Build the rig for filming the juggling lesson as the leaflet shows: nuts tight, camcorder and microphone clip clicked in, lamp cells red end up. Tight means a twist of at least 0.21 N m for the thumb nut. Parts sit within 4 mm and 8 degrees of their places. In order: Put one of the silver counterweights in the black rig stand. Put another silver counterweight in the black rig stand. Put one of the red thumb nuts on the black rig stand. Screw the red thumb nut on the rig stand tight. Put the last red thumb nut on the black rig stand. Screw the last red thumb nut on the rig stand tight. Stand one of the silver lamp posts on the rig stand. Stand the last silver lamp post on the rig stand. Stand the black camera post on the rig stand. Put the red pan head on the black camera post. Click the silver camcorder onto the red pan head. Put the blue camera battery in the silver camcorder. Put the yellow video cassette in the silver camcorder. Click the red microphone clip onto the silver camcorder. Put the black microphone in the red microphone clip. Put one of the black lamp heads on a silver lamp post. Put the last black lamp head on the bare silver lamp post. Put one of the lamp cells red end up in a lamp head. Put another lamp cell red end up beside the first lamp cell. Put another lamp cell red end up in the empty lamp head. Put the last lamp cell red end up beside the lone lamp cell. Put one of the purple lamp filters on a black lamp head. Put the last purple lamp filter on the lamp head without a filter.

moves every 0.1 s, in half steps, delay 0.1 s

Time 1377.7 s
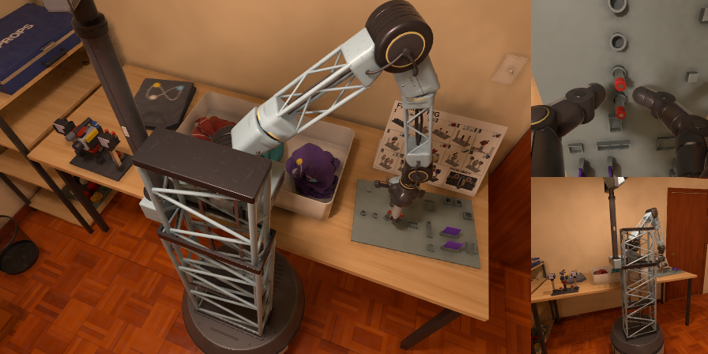C553 R619775424502600507531493595028t500473675i530622659m500525678r470625657e569600421

hold
hold
R500506500t500502500i500503498m500498500
R497510501i500502498
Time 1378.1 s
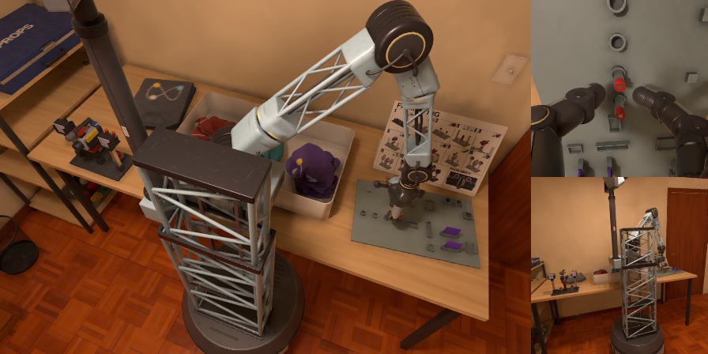C553 R619775424502600507531493595028t500473675i530622659m500525678r470625657e570601421

R498516499t500504499i500499501m500493498r500497503
R498520499t500501500i500501499m500499500r500500499
R500518500t500502500i500499500m500497500r500499500
R502514501t500499501i500501499m500502502r500502498
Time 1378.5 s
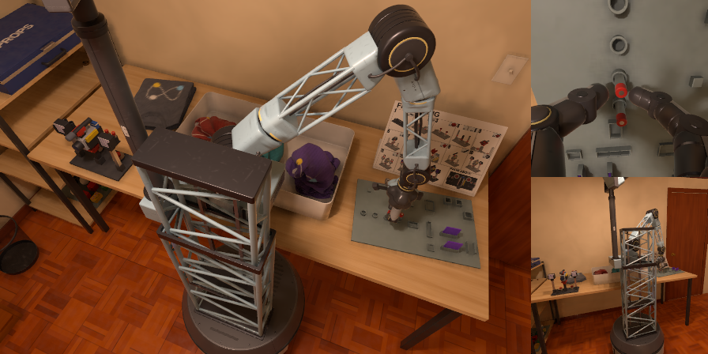C553 R619778424502600507531493595022t500476675i530623658m500521677r470623658e572603420

R502510501i500504496m500502501
R500508500i500503497
R499504502i500504496m500501500
Ri500505496
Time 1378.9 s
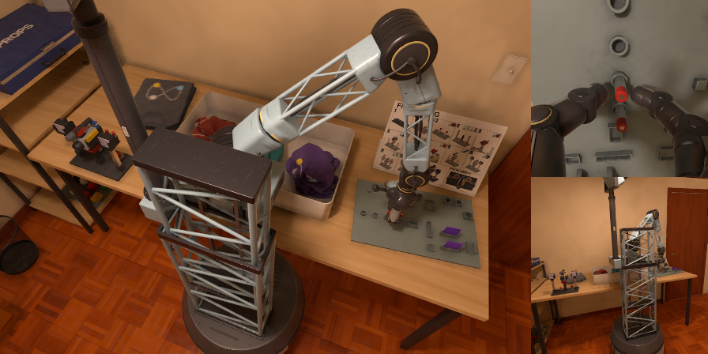C553 R619781424502600507531493595024t500475676i530621661m500523678r470625656e573605420

Ri500505496
hold
Rt500502500m500498500
R498502499t500505500m500495500
Rt500505500i500501499m500495500
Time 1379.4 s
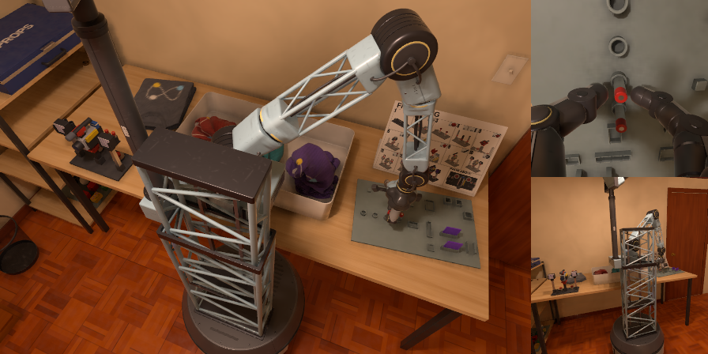C553 R619781424502600507531493595024t500475676i530624658m500522678r470625656e573605420

R498502499t500505500m500495500
Rt500505500m500495500
Rt500505500m500495500
R500500500t500501500m500499500
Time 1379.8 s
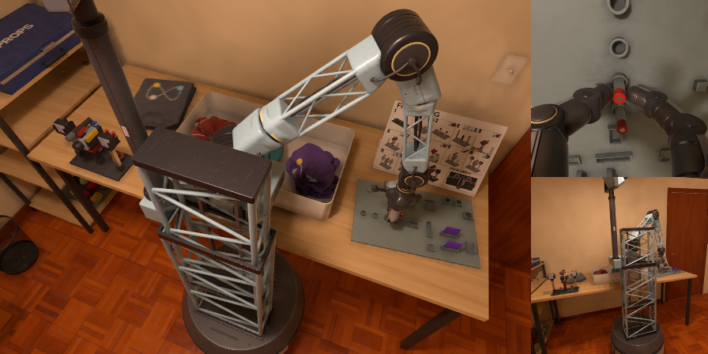C553 R619781424502600507531493595012t500481676i530623659m500517678r470625656e574605420

Rt500503498i500501499m500494497r500498502
Rt500506497i500497502m500489495r500493506
Rt500508496i500493506m500486494r500493506
Rt500508497i500492506r500492506
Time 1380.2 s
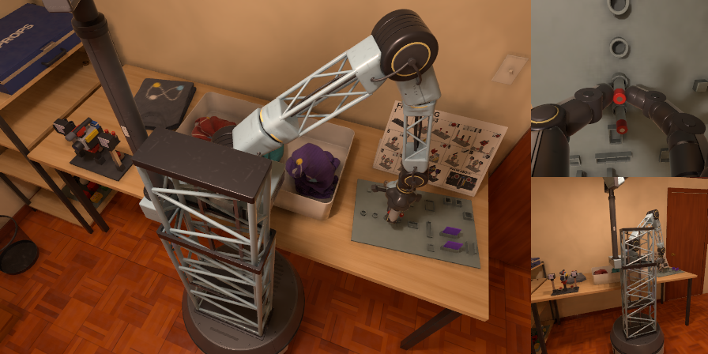C553 R619781424502600507531493595010t500482676i530621660m500515678r470623659e574605419

Ri500494505r500492506
Ri500495504r500492506
Ri500493504r500492505
Ri500496502r500492505
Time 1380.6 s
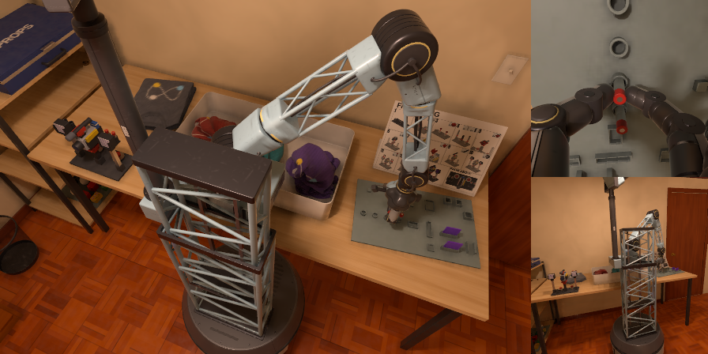C553 R619781424502600507531493595009t500483675i530612668m500515678r470613666e574605419

Rr500492505
R500498500r500492505
R500496500r500492504
R501492498e495496511
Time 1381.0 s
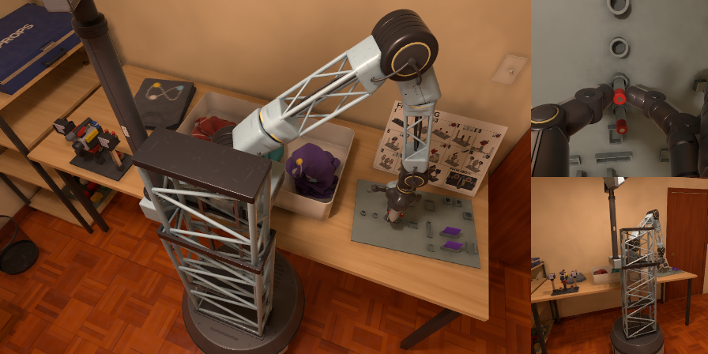C553 R619781424502600507531493595009t500483675i530602674m500515678r470603673e574605419

R500490500
R500484500r500497501
R501478498
R498470499
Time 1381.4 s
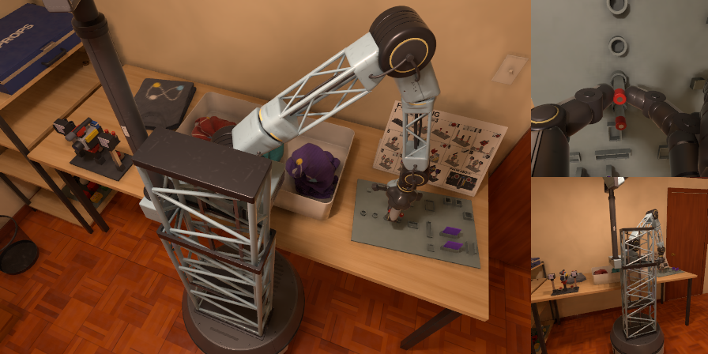C553 R619779424502600507531493595009t500483675i530602674m500515678r470597675e572603421

R497466501
R500468500
R501478498
hold
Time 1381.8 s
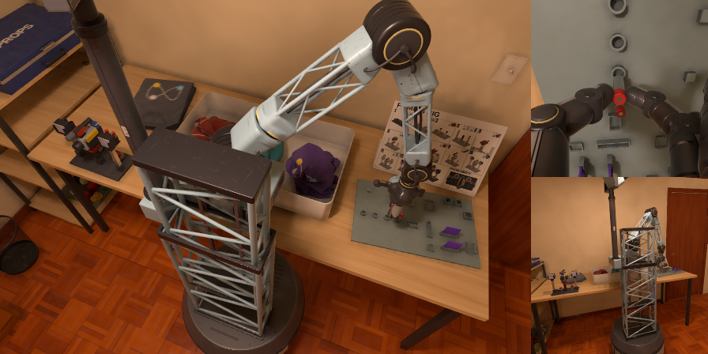C553 R619773423502600507531493595009t500483675i530602674m500515678r470595676e568599422

R500496500
hold
hold
R500490500
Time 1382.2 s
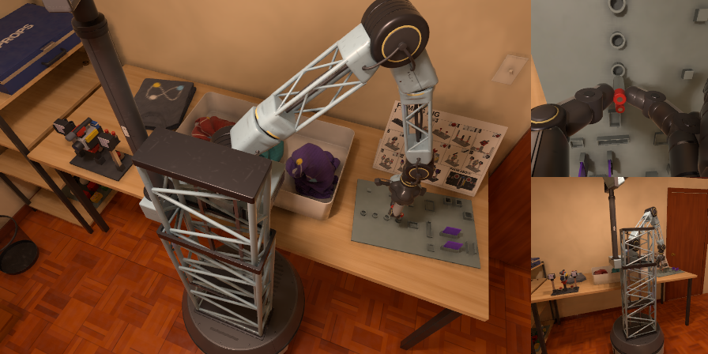C553 R619771423502600507531493595009t500483675i530602674m500515678r470595676e567598422

R500476500
R500454500
R499436502
R498412504
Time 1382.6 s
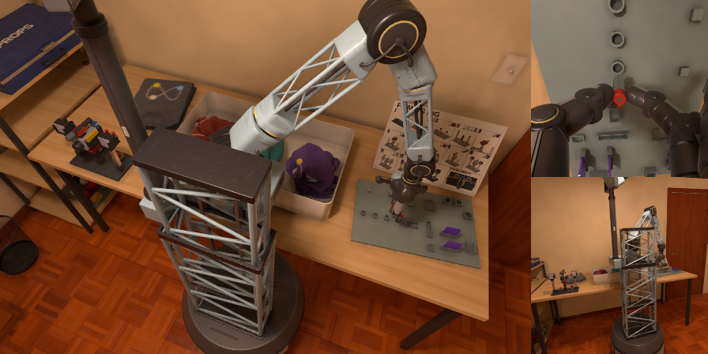C553 R619767423502600507531493595009t500483675i530602674m500515678r470595676e564595422

R497394507
R491372514
R480360533
R458360573499492502500
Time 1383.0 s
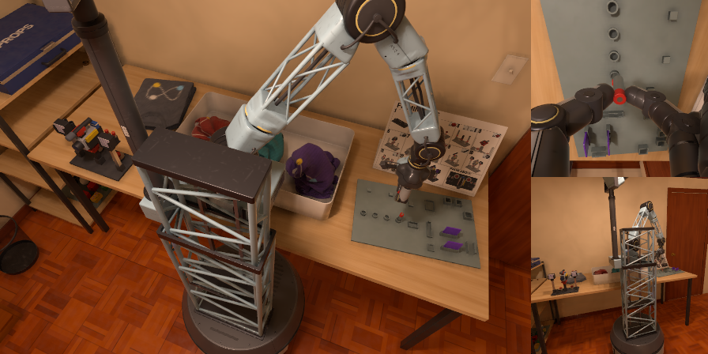C553 R618746425502600507531493595009t500483675i530602674m500515678r470595676e548583424

R436376616499480502500
R418412649497462501500
R407446666497450501500
R390476669499444502500
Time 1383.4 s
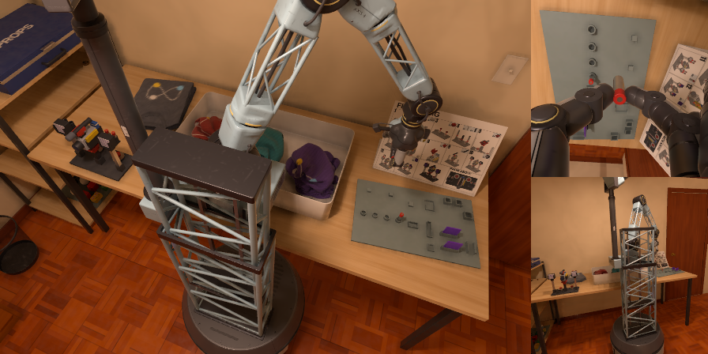C553 R607721445502600507518493598009t500483675i530602674m500515678r470595676e524570427

R374490666499442502500
R353494654499440502500
R341496643501440503500
R330496625501440503500
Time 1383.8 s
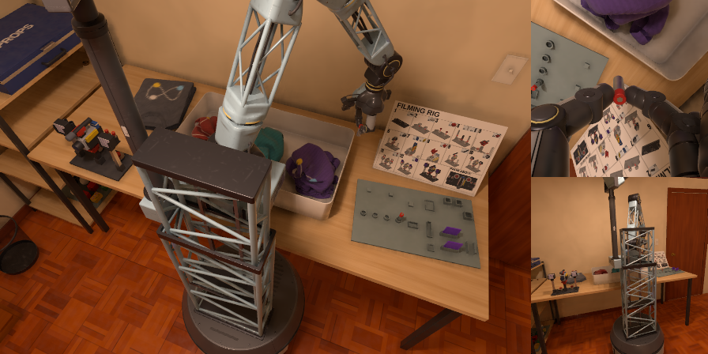C553 R582717479500600505478495597009t500483675i530602674m500515678r470595676e511567432

R321496610502442501500
R311500598502442501500
R305504593501442503500
R306510591501440503500
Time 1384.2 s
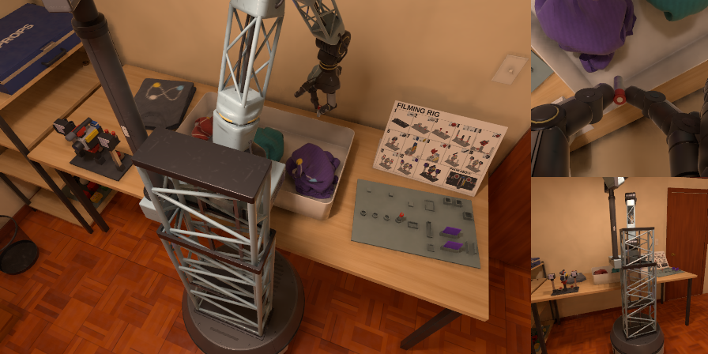C553 R546716502498600504440495580009t500483675i530602674m500515678r470595676e500565434

R308510586501440503500
R305508578501442503500
R301504569501442503500
R294504559501442503500
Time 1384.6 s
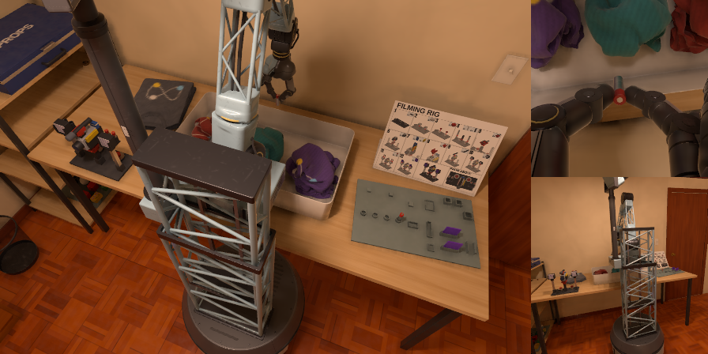C553 R507718519497600502413496549008t500483675i530602674m500515678r470595676e493565440

R290502550501440503500
R291498542501440503500
R296496533501442503500
R295498521501442503500
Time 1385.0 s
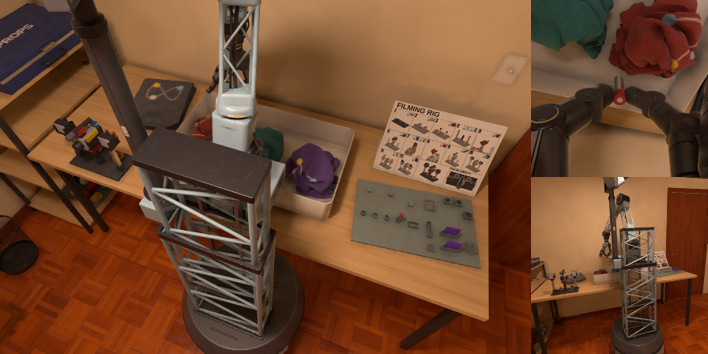C553 R466718530497600500401497510008t500483675i530602674m500515678r470595676e486567450

R291502511501442503500
R287504500501442503500
R286504489501442503500e430532567
R288502476501440503500
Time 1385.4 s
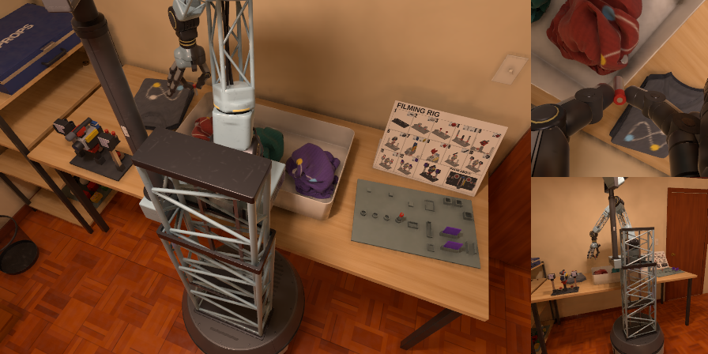C553 R424718533497600499405497469008t500483675i530602674m500515678r470595676e477572464

R287502467501440503500
R289502463502442501500
R294500463501442503500
R295500464501442503500
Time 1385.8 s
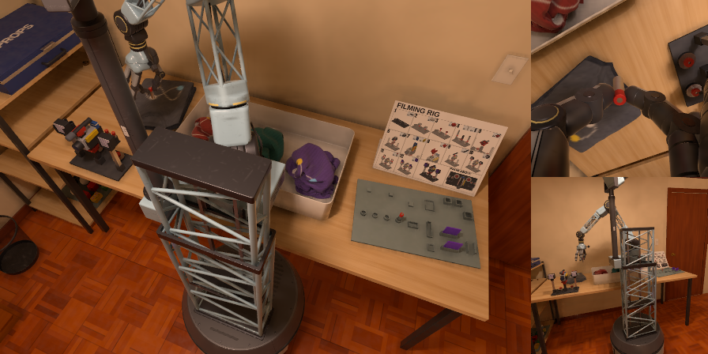C553 R381718528498600498426497433008t500483675i530602674m500515678r470595676e460581477

R299502466501446503500
R303502466501456503500
R309500464501470503500
R323498466501484503500
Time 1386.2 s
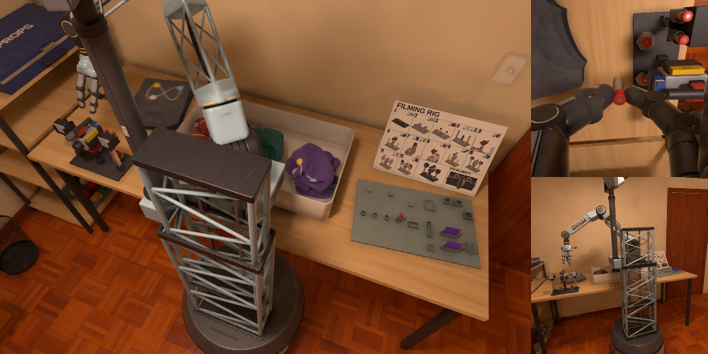C553 R339718521499600497456496410008t500483675i530602674m500515678r470595676e437596488

R338500472
R362504478
R384508482
R419524488504502502500
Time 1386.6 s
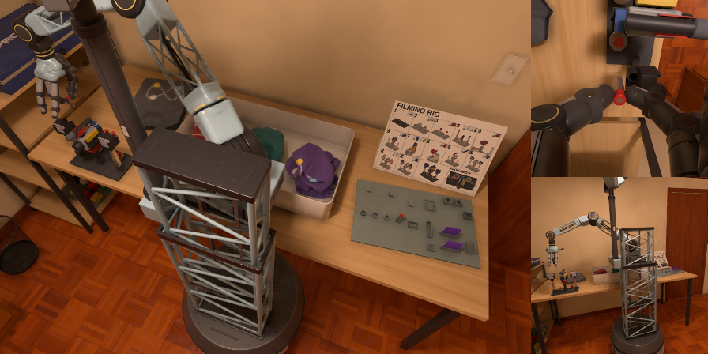C553 R305719515499600496462496407008t500483675i530602674m500515678r470595676e412613488

R448538493
R477542498
R493534501
R502520501
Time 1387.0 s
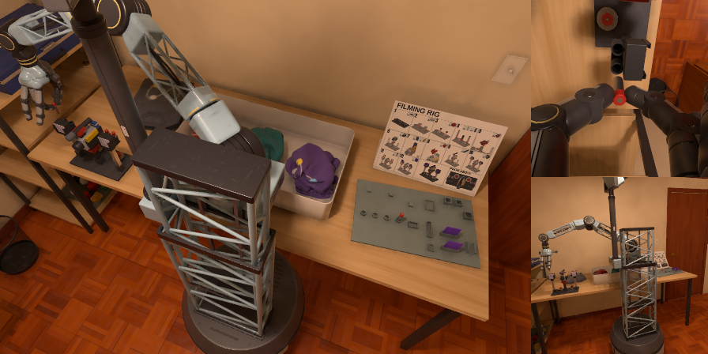C553 R293725513499600497462497408008t500483675i530602674m500515678r470595676e401623486

hold
hold
hold
hold
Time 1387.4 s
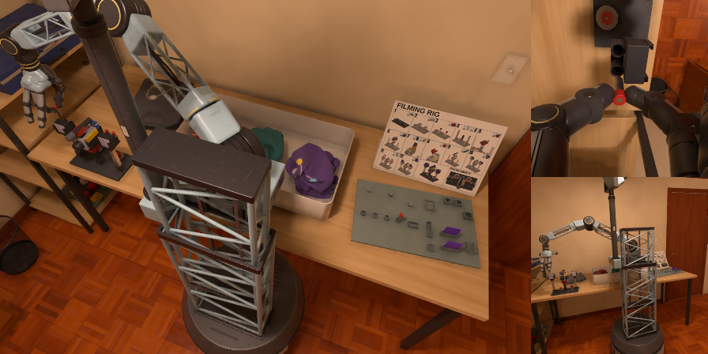C553 R293728513498600498462497408008t500483675i530602674m500515678r470595676e401624487

hold
R502498501
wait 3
R501504498
R503508499
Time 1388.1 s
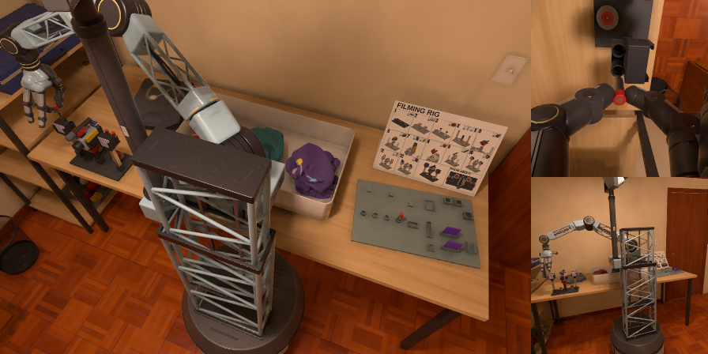C553 R293728513498600498462497408008t500483675i530602674m500515678r470595676e401623487

R502514501497500501500
R501516503
R502520501497500501500
R503518499497500501500
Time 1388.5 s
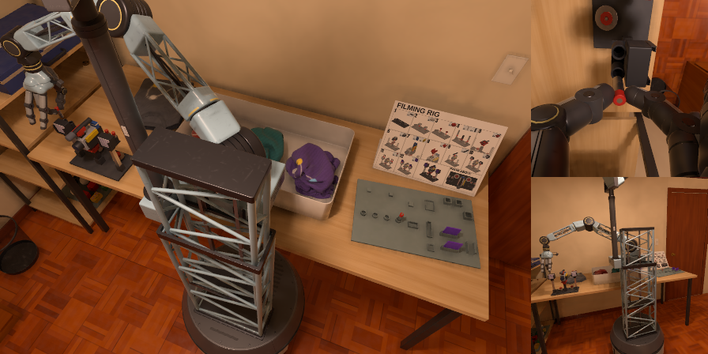C553 R293731513498600496462496408008t500483675i530602674m500514678r470595676e401625488

R503516499
R502512501499500502500t500505498i500506496m500492497r500499501
R502510501499500502500t500503499i500507495m500495498r500502499
R502506501i500509494r500505498
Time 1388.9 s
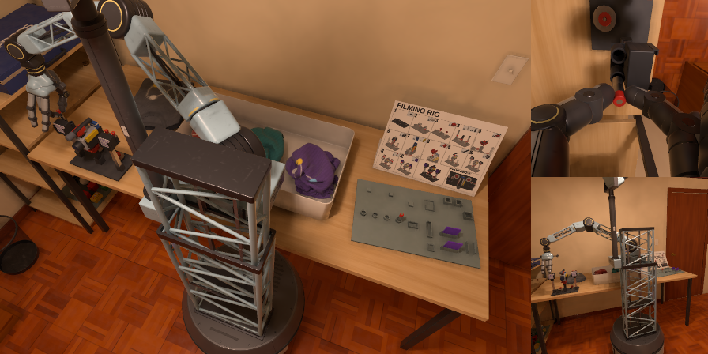C553 R293734513497600495462494408009t500483675i530602674m500515678r470595676e401626489

Ri500509494r500507497
Ri500509494r500506497
hold
Ri500506496r500503498
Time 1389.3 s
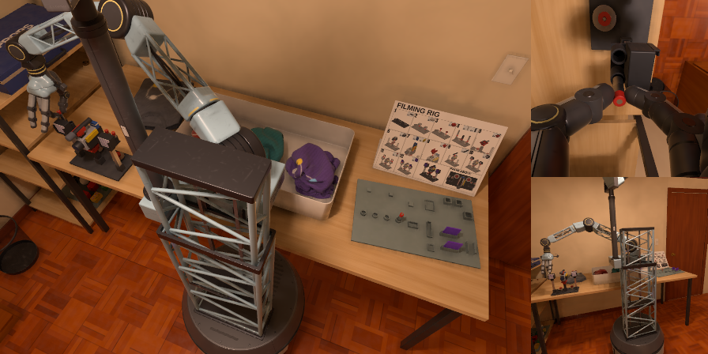C553 R293735513497600495462494408009t500482675i530608670m500515678r470602673e401627489

hold
R501502498
R503504499
R502506501
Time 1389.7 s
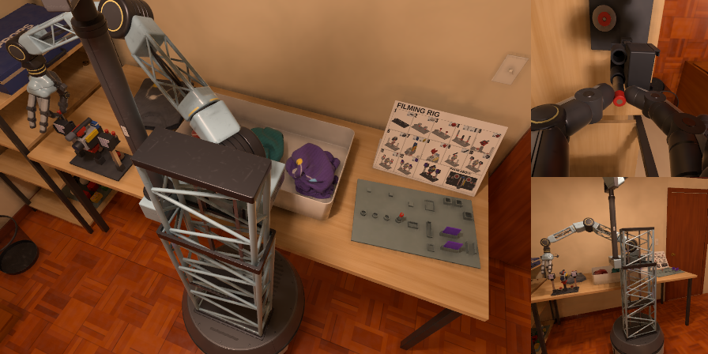C553 R293735513497600495462494408009t500482675i530613667m500515678r470604672e401627489

R502506501
R502506501
R503506499
R502504501
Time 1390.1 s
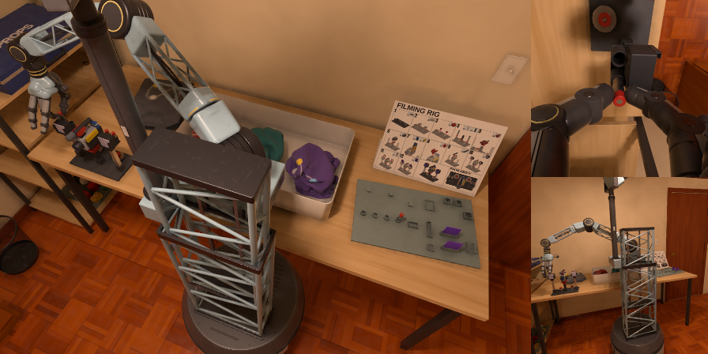C553 R293736513497600495462494408009t500482675i530613667m500515678r470604672e401627490

R500502500
hold
hold
hold
Rt500502499m500497499
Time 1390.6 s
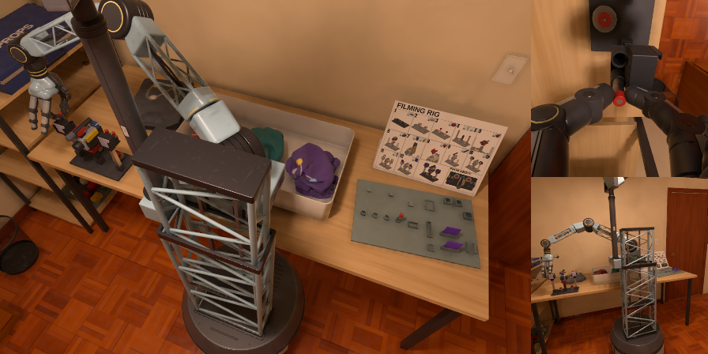C553 R293737513497600495462494408009t500482675i530613667m500515678r470604672e401628490

Rt500501500m500499500
Rt500499500m500501500
Rt500499500
Rt500499500m500501500
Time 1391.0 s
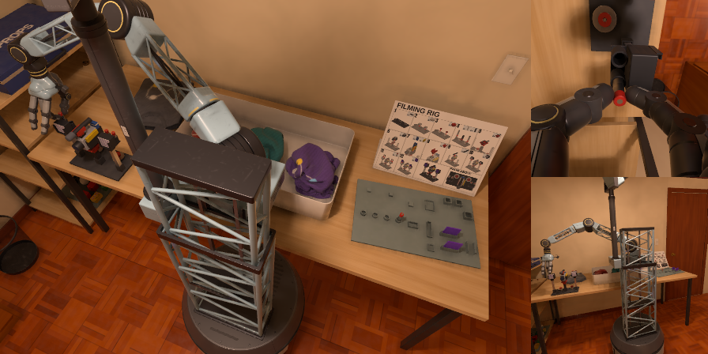C553 R293737513497600495462494408012t500482676i530613667m500516678r470604672e401628490

Rt500498500m500501500
Rt500496500m500503500
Ri500505496m500504500r500508495
Ri500507494r500514491
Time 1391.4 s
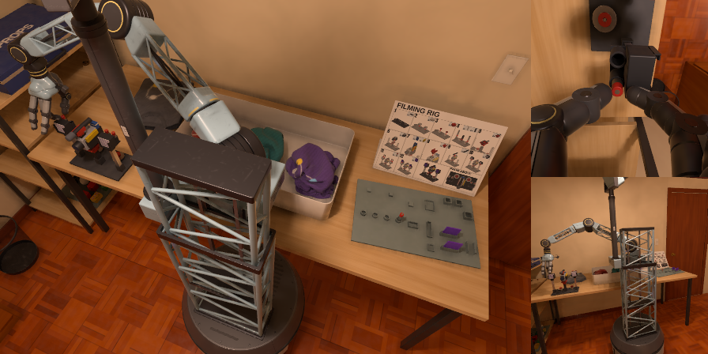C553 R293737513497600495462494408016t500479676i530613667m500518678r470604671e401627490

Ri500506495r500514490
Ri500505496r500511491
Ri500505496r500508494
Ri500505496
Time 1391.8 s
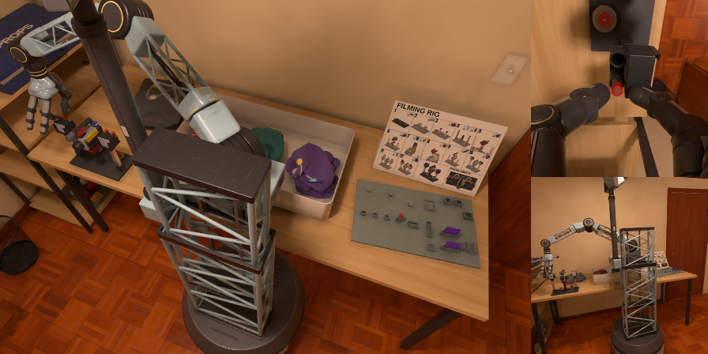C553 R293737513497600495462494408020t500477676i530617664m500521678r470620660e401627490

Ri500505496r500502498
Ri500505495
Ri500504496r500502498
Ri500505496r500503497
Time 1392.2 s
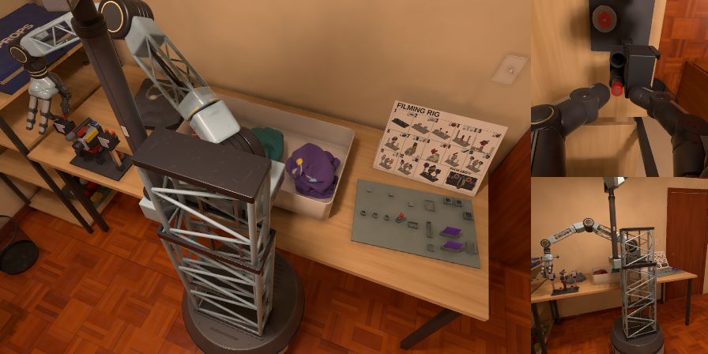C553 R293737513497600495462494408020t500477676i530621661m500521678r470620661e401627490

Rr500503497
Ri500504496r500505496
R502494501t500496500i500501499m500503500r500503497
R502480501m500504500
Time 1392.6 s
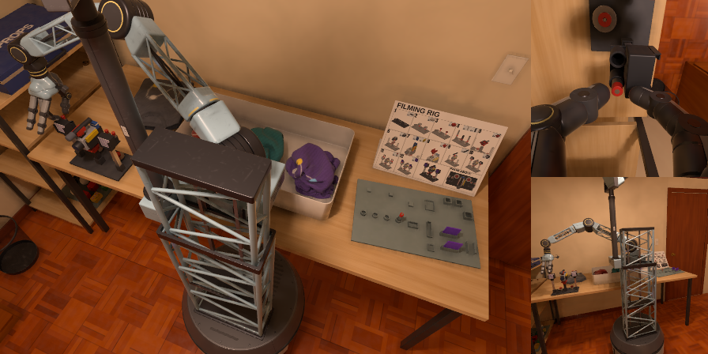C553 R293737513497600495462494408021t500477676i530625657m500521678r470621660e401627490

R502460501r500505496
R502438501r500505496
R523434502
R558444503
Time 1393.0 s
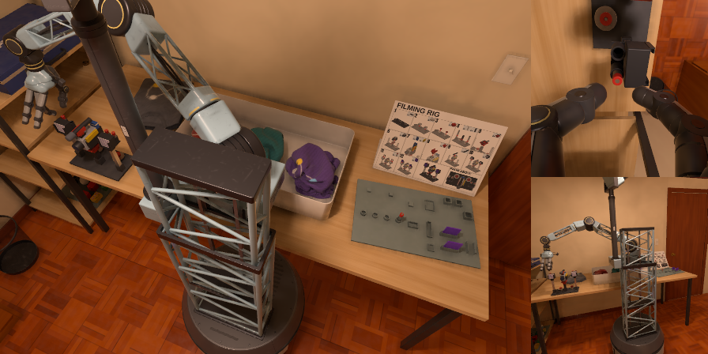C553 R294728514496600495462494408028t500474676i530625657m500525678r470623659e402624489

R605462512
R642478523
R669490532498504499500
R680494537498512499500
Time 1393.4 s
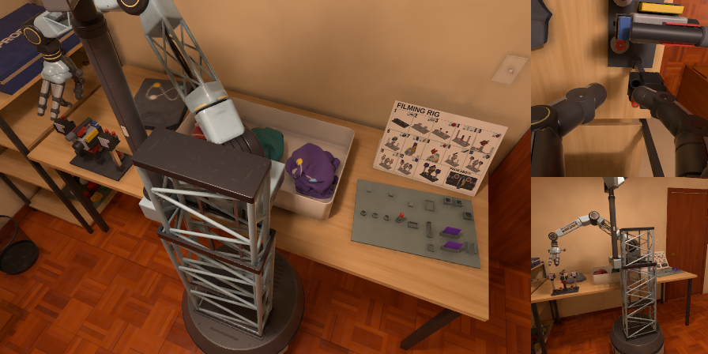C553 R316721517496600496462495408028t500473676i530625657m500525678r470624657e418609490

R689496537498524499500
R703500535498540499500
R714504534496552498500
R714502534496556498500
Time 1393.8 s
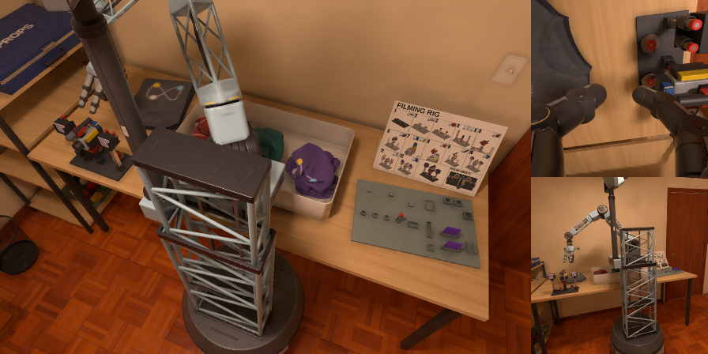C553 R356721524495600496443494418028t500473676i530625657m500525678r470624657e445592487

R710500534496556498500
R705496534499556497500
R706494532499556497500
R711502528499556497500
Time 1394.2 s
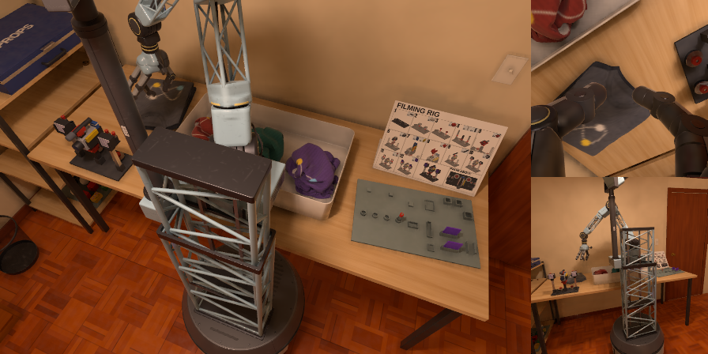C553 R399721531493600498416493447028t500473676i530625657m500525678r470624657e468579475

R714510520498558499500
R713508504498556499500
R706498490499554497500
R704492482499554497500
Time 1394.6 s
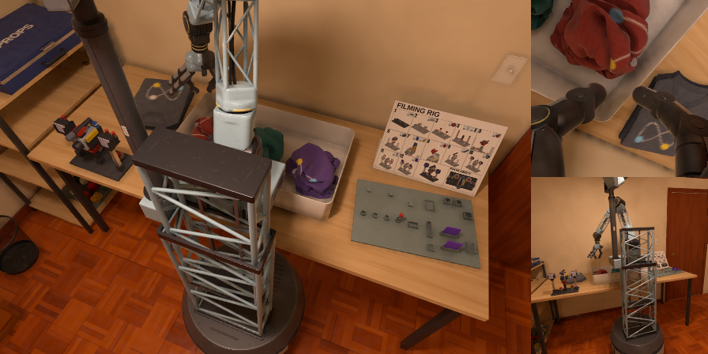C553 R442722533492600500402492484028t500473676i530625657m500525678r470624657e483572462

R707494479499556497500
R710498469499556497500
R709500453499554497500
R705498438499554497500
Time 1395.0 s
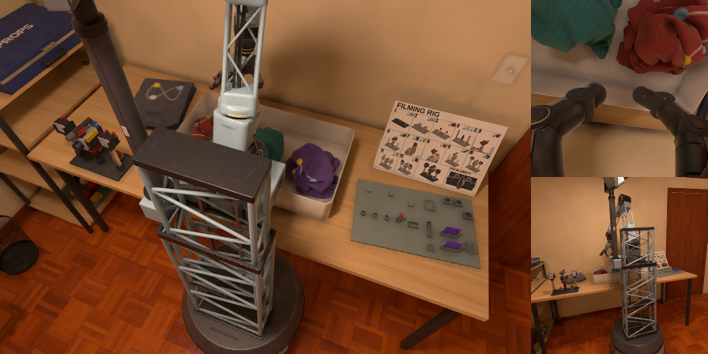C553 R485721528493600503403492524028t500473676i530625657m500525678r470624657e492567449

R704496431499554497500
R702496421499554497500
R699500409498554499500
R692502404496556498500
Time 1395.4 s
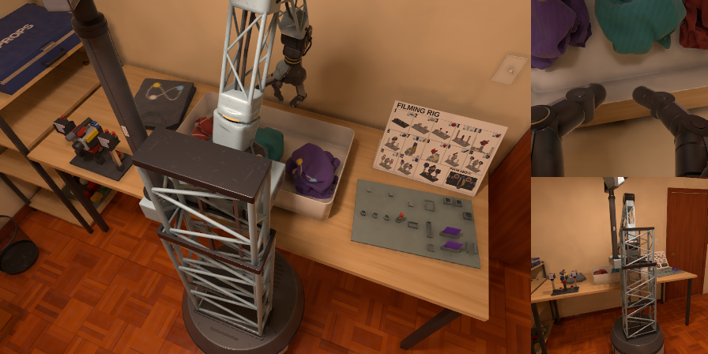C553 R526721512494600505419492559028t500473676i530625657m500525678r470624657e499565439

R684500408497558496500
R680500406497558496500
R682500392499558497500
R685500378499556497500
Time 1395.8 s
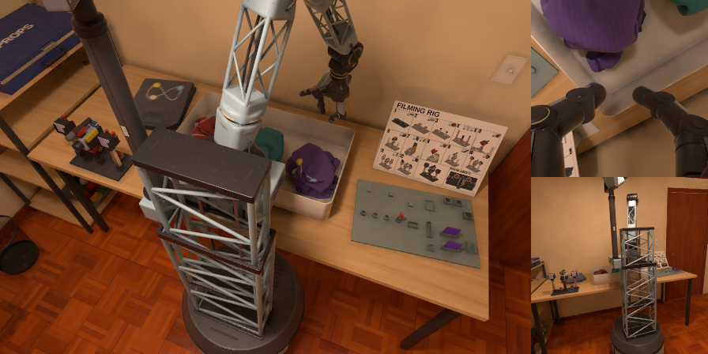C553 R563721492496600506450492586028t500473676i530625657m500525678r470624657e508566434

R678502368499556497500
R666502358496558498500
R653502347496558498500
R641500335496558498500
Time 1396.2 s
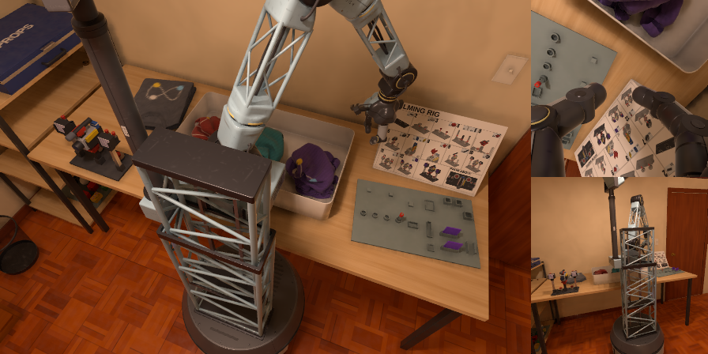C553 R598721464498600507489492599028t500473676i530625657m500525678r470624657e521570430

R630500325499558497500
R613530343499548497500
R590580377498534499500
R567622421496520498500e612568498
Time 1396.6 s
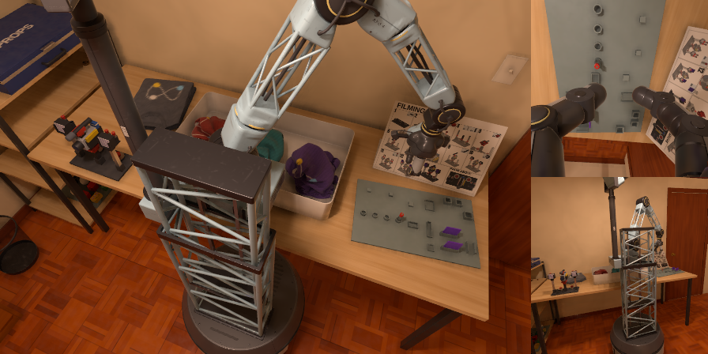C553 R623725431501600508525492596028t500473676i530625657m500525678r470624657e536575424

R539644461
R511648490
R498638504
R499620506
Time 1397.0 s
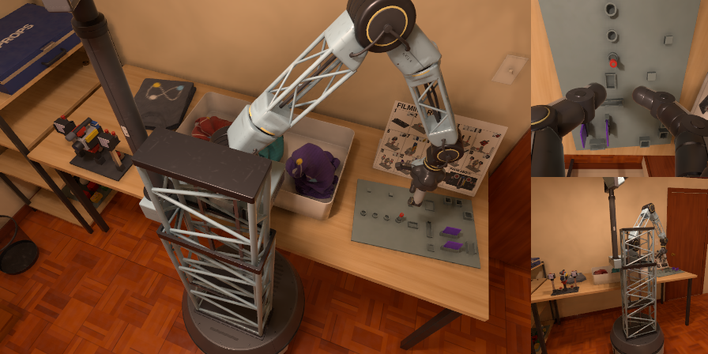C553 R629753422501600506532494595028t500473676i530625657m500525678r470624657e558589422

R500600504
R501580503
R501556503
R499534502
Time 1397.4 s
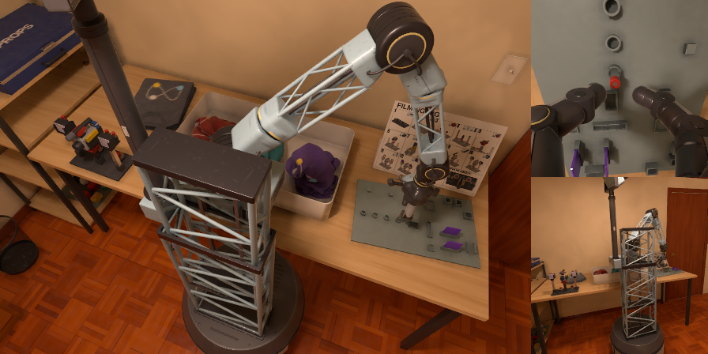C553 R630773422501600506531494595028t500473676i530625657m500525678r470624657e571602421

R499514502
hold
hold
hold
R501504498t500501500m500499500
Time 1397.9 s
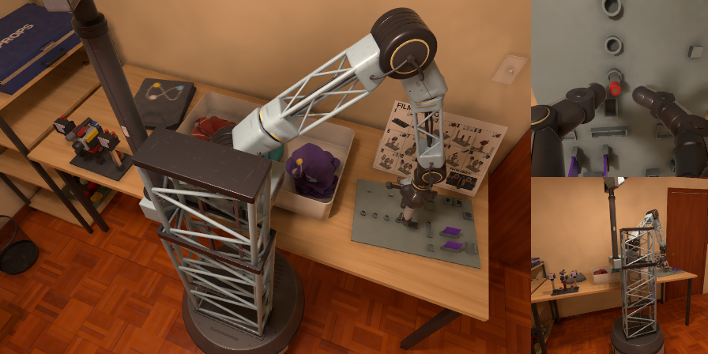C553 R630775423502600506531494595028t500473676i530625657m500525678r470624657e573605421

R501510498t500504499i500498502m500494498r500499501e505508503
R502516496t500501500i500499500m500498500r500500499
R501518498t500502499i500499501m500497499r500499500
R501518498t500500501i500501499m500501501r500501499
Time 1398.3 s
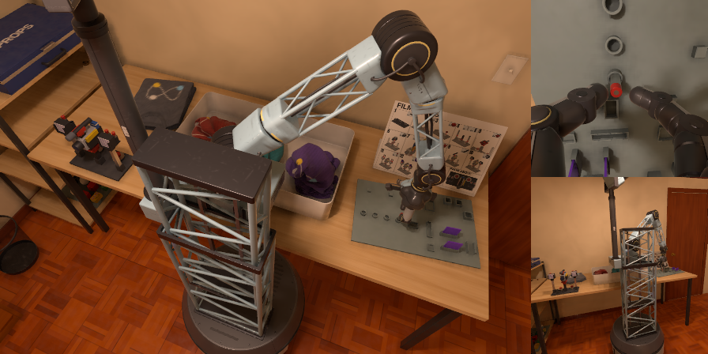C553 R630778422502600506531493595023t500475676i530623658m500522678r470623659e574606421

R500516500r500505496
R500512500r500505496
R501506498
R501502498
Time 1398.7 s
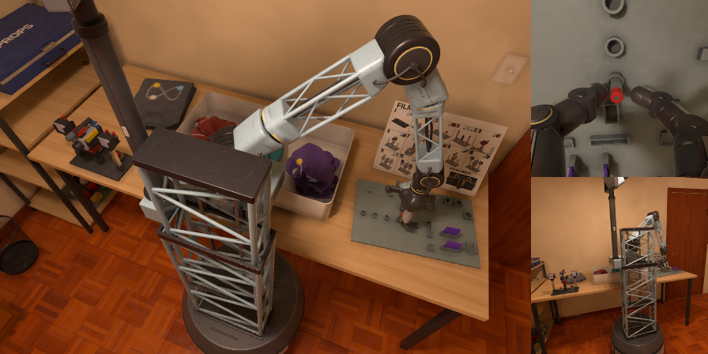C553 R630781422502600506531494595024t500475676i530624657m500522678r470625657e576608421

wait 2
R500500500t500505500m500496500
R500502500t500506500m500495500
Rt500507500m500495500
Rt500506500m500495500
